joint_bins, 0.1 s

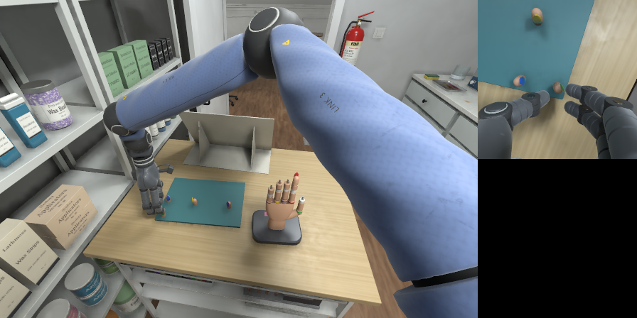R joints 107 -12 -119 81 -62 28 -2, 683 274 943, -12 -5 -99, -99 -9 13, 24, tips 0 -24 177, 15 22 178, -15 22 178. Torso joints 739. Camera 143 -3 1568, 79 -2 -62, -3 -100 0

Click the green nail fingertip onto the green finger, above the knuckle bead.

126 128 127 128 129 126 128 40 128 128 128 128 128 128 128 128 128 128
